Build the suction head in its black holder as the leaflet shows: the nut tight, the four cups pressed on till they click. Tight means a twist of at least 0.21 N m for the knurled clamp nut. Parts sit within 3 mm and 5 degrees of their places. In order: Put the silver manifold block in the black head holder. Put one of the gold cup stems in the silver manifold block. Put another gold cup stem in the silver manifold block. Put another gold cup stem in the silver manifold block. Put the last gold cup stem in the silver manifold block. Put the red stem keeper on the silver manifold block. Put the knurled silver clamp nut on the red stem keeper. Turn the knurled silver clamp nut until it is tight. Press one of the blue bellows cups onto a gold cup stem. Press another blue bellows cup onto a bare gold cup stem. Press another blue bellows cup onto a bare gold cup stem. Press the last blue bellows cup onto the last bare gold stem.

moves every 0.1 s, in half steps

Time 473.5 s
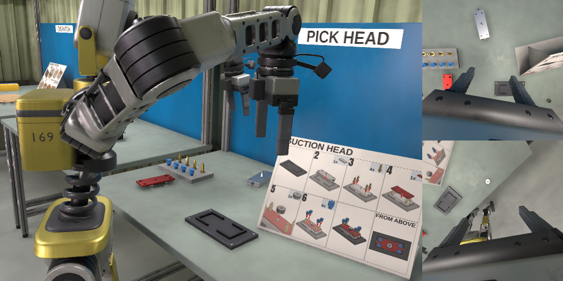C516 R529550420500600500518500402110e483508365 L527565561519598511550500413076e454514590

L542580559507482488500
L542580559507482488500
L542580559507482488500
L542582559507482488500e520526499
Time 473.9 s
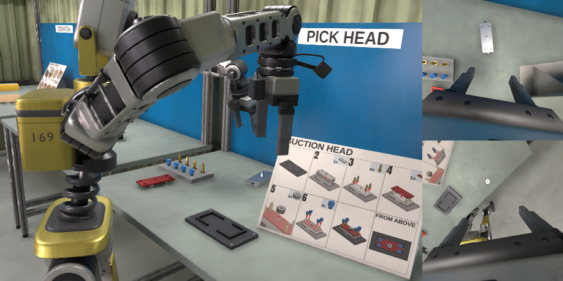C516 R529550420500600500518500402110e483508365 L535580572524595518559500419076e456521592

L542582559509482491500
L542580559509482491500
L542580559509482491500
L542580559509482489500
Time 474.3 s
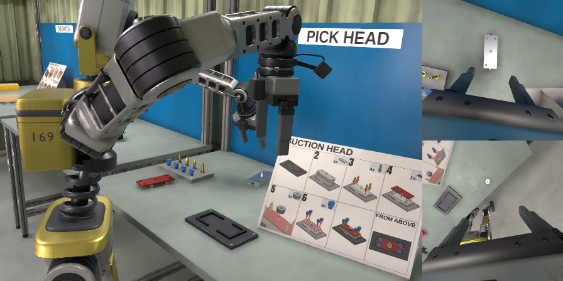C516 R529550420500600500518500402110e483507365 L545600587527592528571501429076e462528590

L544580557509482489500
L542580557509482491500e539558483
L540582557509484493500e542560477
L536580553509484493500
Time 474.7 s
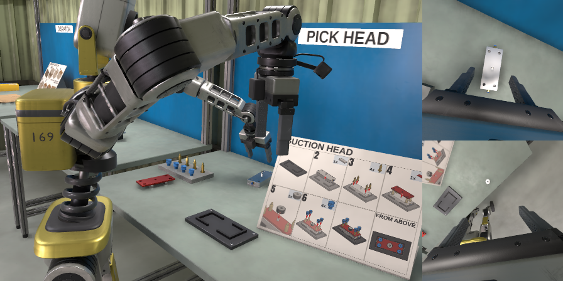C516 R529550420500600500518500402110e483508365 L553617599528588537579500438076e470539586

L526566534506488494500
L515550517504494496500
L508526507
hold
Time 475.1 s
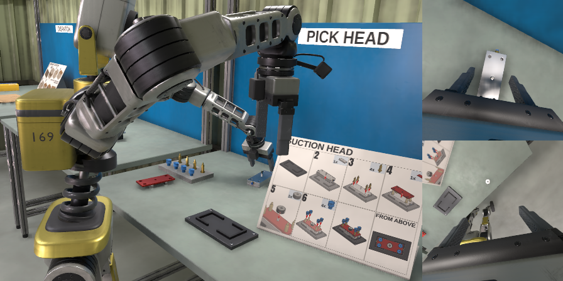C516 R529550420500600500518500402110e483507365 L556626603529587541581500442076e476546582

hold
hold
hold
L500514498
L500528496
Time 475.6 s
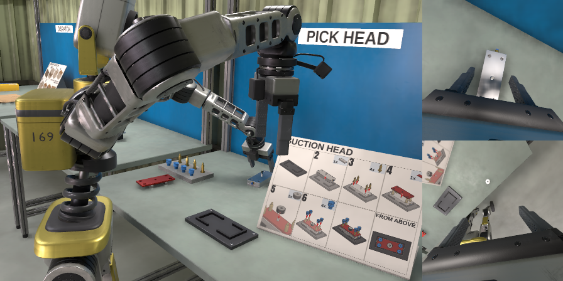C516 R529550420500600500518500402110e483507366 L556628603529587541581500442076e476547582

L502540496
L502542498
L502538498
L500528498
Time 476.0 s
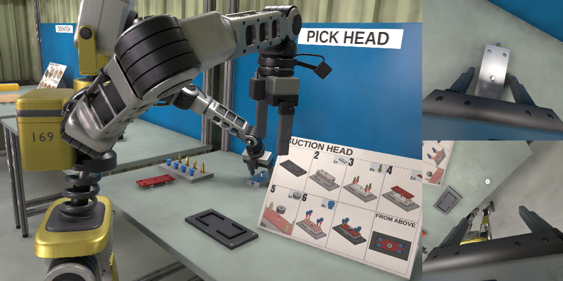C516 R529550420500600500518500402110e483507366 L556636602529587541581500442076e478552579

L500516498
hold
hold
L498500502500502500460
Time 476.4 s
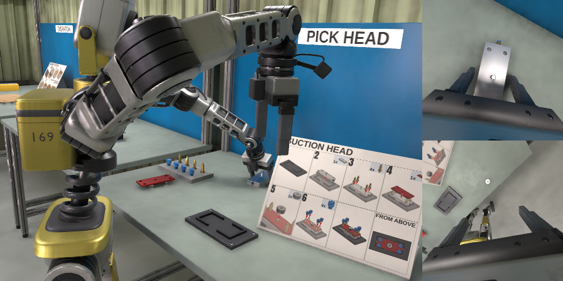C516 R529550420500600500518500402110e483507366 L556638602529587541581500442073e478553578

L498500502500500500460
L500500500500500500460
L500500500500500500490
L500500500500500500490
L500500500500500500490
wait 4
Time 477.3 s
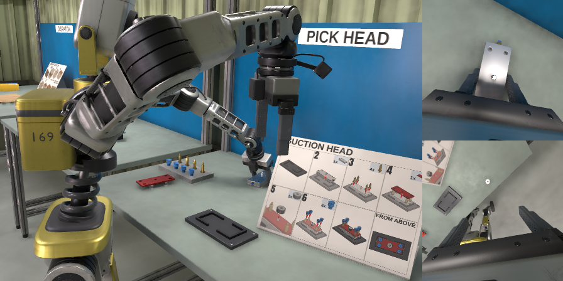C516 R529550420500600500518500402110e483507366 L556638602529587541581500441056e478553579

L500476498
L495452492500496500500
L480438466500486498500
L461444437500474500500
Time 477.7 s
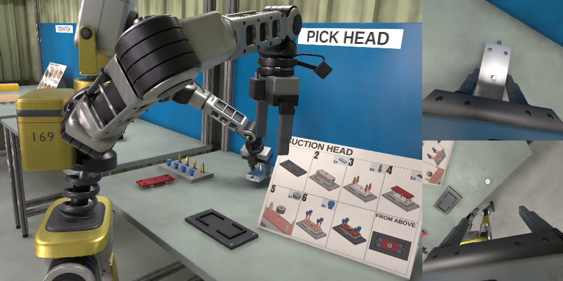C516 R529550420500600500518500402110e483507366 L553629597526587542585500447056e476548582

L448466416500466500500
L443486410500462500500
L441498407500460500500
L443496408500460500500
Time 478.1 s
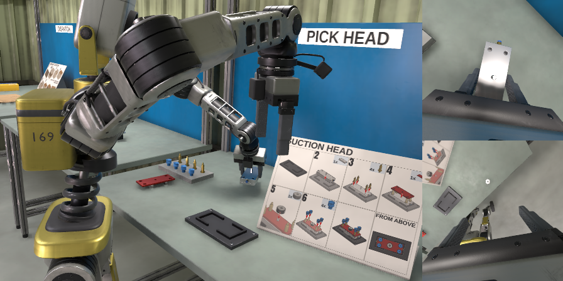C516 R529550420500600500518500402110e483507366 L541626579514587548596500473056e477543581

L441496405500460500500e526492472
L441498403500462500500
L441498403500462500500
L441498401500460500500
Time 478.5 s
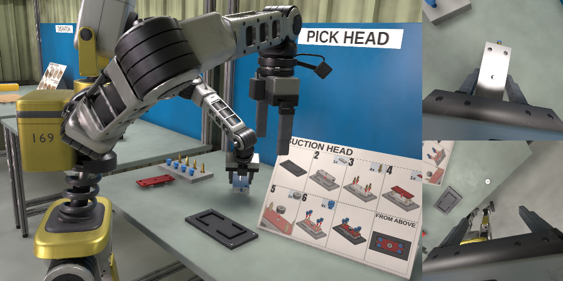C516 R529549420500600500518500402110e483508366 L529626559500587550600500501056e482542575

L445498400500460500500
L451498398500460500500
L458498397500462502500
L462500395500462502500
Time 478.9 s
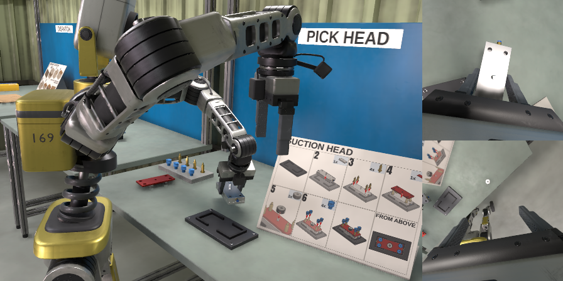C516 R529550420500600500518500402110e483508366 L519626537485587548596500529056e489545566

L470498393500462500500
L476498392500462500500
L478498390500462500500
L480498394500464500500
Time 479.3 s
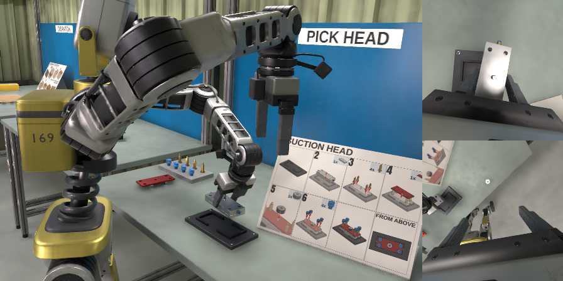C516 R529550420500600500518500402110e483508366 L513626514472587542583500555056e495551551

L484498415500470500500
L490498441500480500500
L494500471500490500500
L499498490
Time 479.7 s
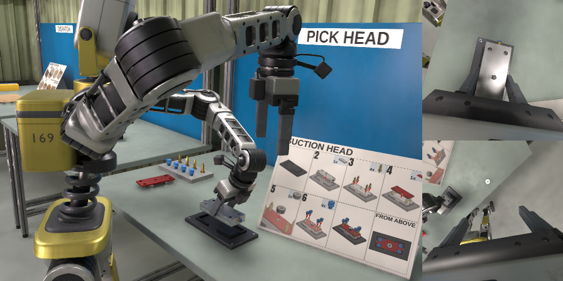C516 R529550420500600500518500402110e483508366 L511626503467586538576500565056e497554542

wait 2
L500498500
L500502500
L498506500
L498510498
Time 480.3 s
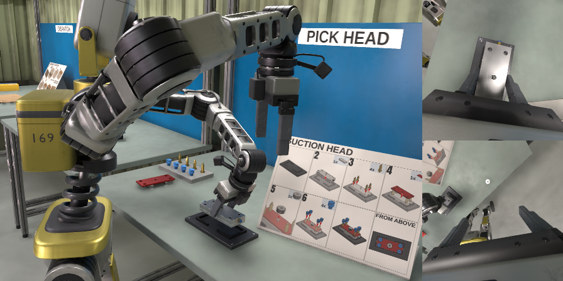C516 R529550420500600500518500402110e483508366 L511627503467587538576500565056e497554542

L498510498
L500508498
L500508498498500498500
L500508498
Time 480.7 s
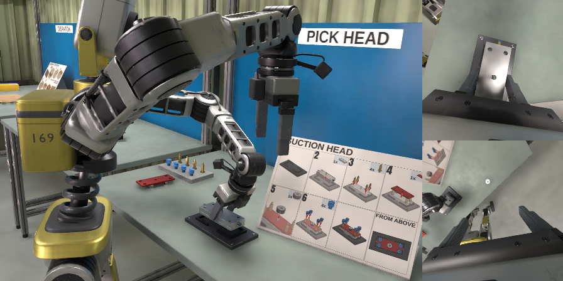C516 R529550420500600500518500402110e483508366 L511629503468587537576500565056e497555542

L498508498
L500508498
L500510498
L500510500
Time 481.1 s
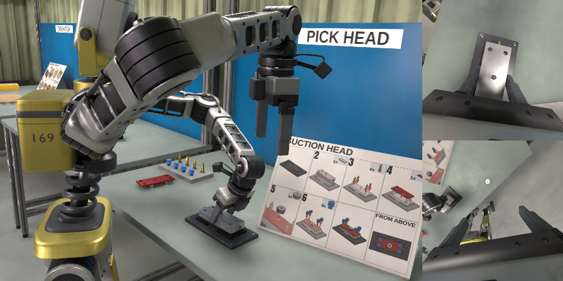C516 R529550420500600500518500402110e483508366 L511632503468587537576500565056e497557541

L498508500
L500508500
L500508498
L500496500
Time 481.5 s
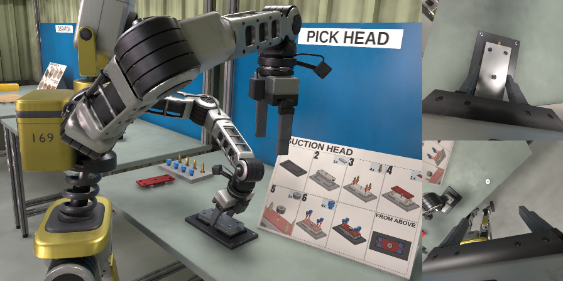C516 R529549420500600500518500402110e483508366 L511634503468587537576500565056e497558541

L500494498
L500494498
hold
hold
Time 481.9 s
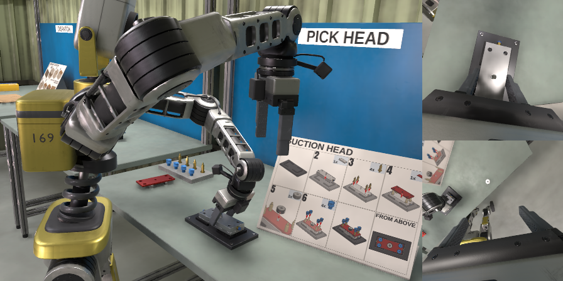C516 R529550420500600500518500402110e483508366 L511633503468587537576500565056e497557541

hold
L500496500500500502500
L498494500504500504500
L498494498506500506500
L498500498
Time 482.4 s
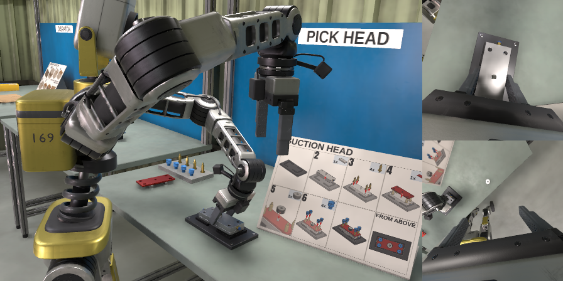C516 R529550420500600500518500402110e483508366 L511633503467586539576500565056e497558539

L500504498
L500506500
L500508500
L500498498500500500500
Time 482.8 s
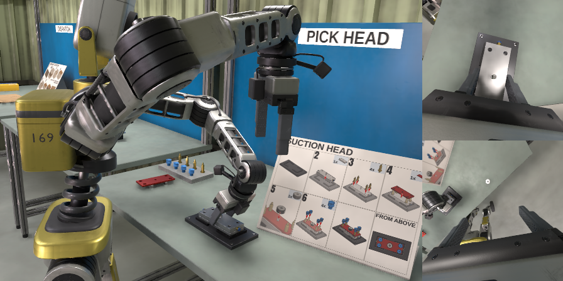C516 R529549420500600500518500402110e483508366 L511633503466585540576500565056e497558539

hold
hold
hold
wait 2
L498496500
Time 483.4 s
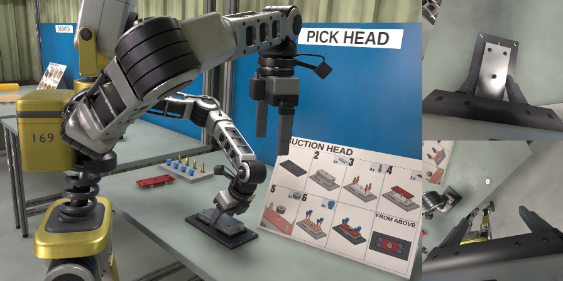C516 R529550420500600500518500402110e483508366 L511633503466585540576500564056e497558539

L498494500502498504500
L498494498504498504500
L498500498
L500506500
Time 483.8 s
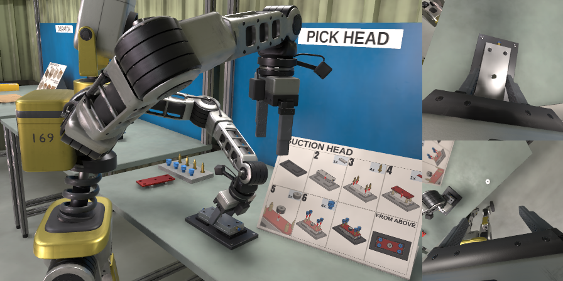C516 R529550420500600500518500402110e483508366 L511633503464584542576501565056e497558537

L500508500
L500498500500500500500
hold
hold
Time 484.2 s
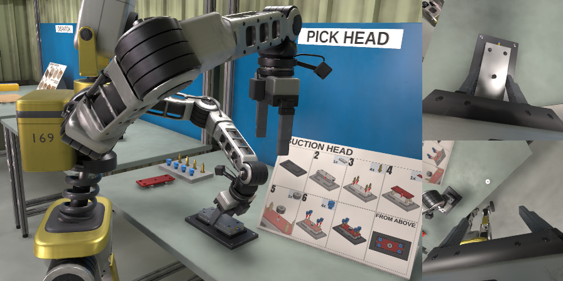C516 R529550420500600500518500402110e483508366 L511633503464584541576501565056e497558537

hold
hold
hold
hold
L500500498
L500502498
L500504498
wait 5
L498502496
L498502498
L498502500
hold
L500504500
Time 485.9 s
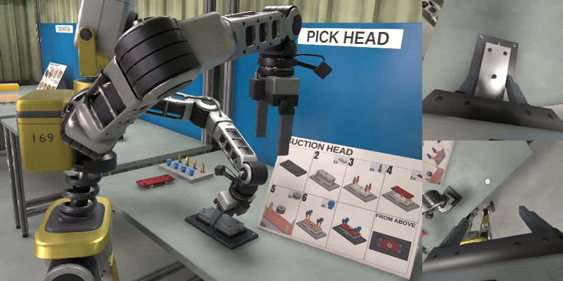C516 R529550420500600500518500402110e483508366 L511633503464584542576500565056e497558537

L502502500
L500502498
L498502498
L498502498500498500500
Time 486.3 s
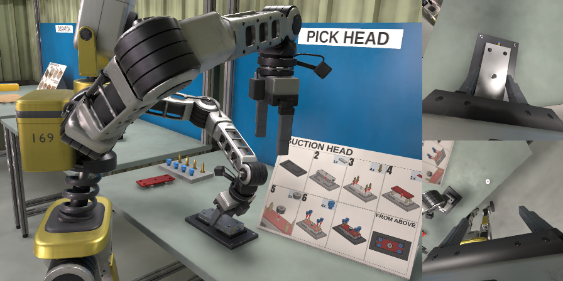C516 R529550420500600500518500402110e483508366 L511633503465584541576500565056e497559537

L498502500
L498502500
hold
L498502500
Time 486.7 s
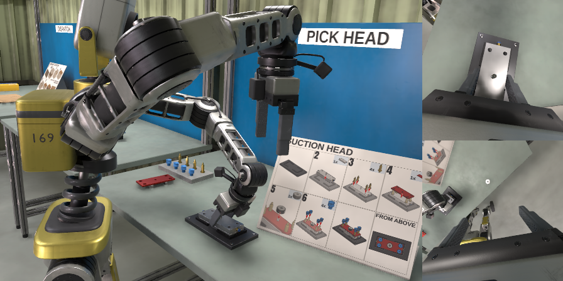C516 R529550420500600500518500402110e483508366 L511634503464584541576500565056e497559537

L498502500500500500500
L500504500
L500504500500502500500
hold
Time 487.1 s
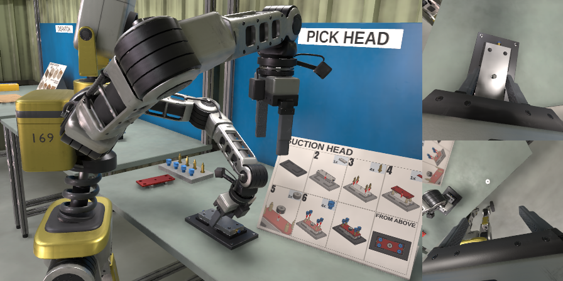C516 R529550420500600500518500402110e483508366 L511635503464583542576500565056e497559537

L500504500502502500500
hold
L500504502502500500500
L500504502502498502500
L500504500500498502500
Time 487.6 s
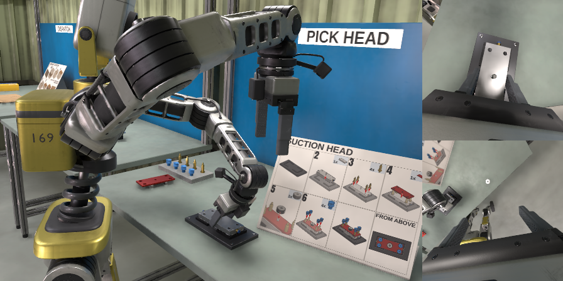C516 R529550420500600500518500402110e483508366 L511635503464583543576500565056e497560536

L500498500500500500500
hold
hold
hold
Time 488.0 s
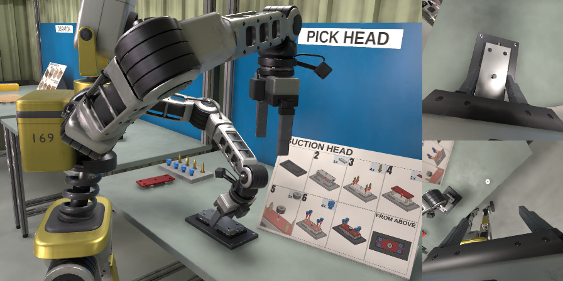C516 R529550420500600500518500402110e483508366 L511634503464583543576500565056e497560536

hold
L500500500500500500514
L500500500500500500512
hold
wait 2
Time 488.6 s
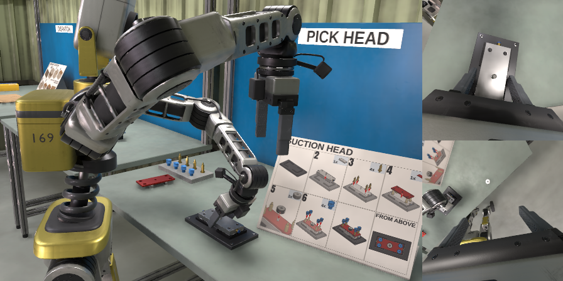C516 R529550420500600500518500402110e483508366 L511634503464583543576500565068e497560536

hold
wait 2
L500478500
L500452504
L497430518498502498500e503444534
